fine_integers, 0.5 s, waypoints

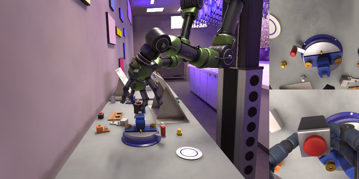R 536 26 132, -1 -1 -100, -63 78 0, 33, tips 0 -25 144, 12 25 147, -12 25 147. L 601 321 233, 0 0 -100, 86 -50 0, 126, tips 0 75 145, 12 -74 147, -12 -74 147. Base. Camera 797 1049 415, -23 -96 -18, -97 24 -4
53585,2569,13151,10388,-29538,89,3346,0,-2524,14436,1152,2536,14666,-1151,2528,14659,60109,32074,23290,-27238,-15648,32,12610,0,7518,14543,1151,-7409,14653,-1152,-7408,14653,0,0,0

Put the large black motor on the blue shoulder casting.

54150,8349,15117,18187,-25572,30,1866,0,157,13285,1152,146,13775,-1152,137,13767,60095,32048,23313,-27238,-15648,22,12610,0,7519,14542,1151,-7410,14652,-1151,-7410,14652,-1,-1,0
